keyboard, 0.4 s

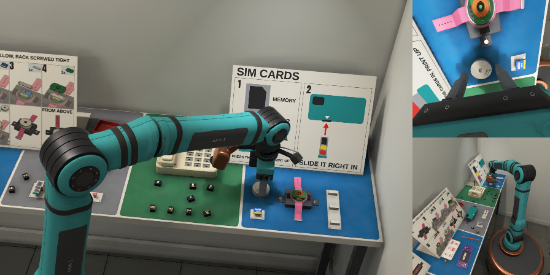R 191 1275 1148, 0 100 0, -10 0 -99, 62. Camera 1312, 1 69 72, 100 -2 0

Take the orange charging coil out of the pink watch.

> d34 r15 s20 x26
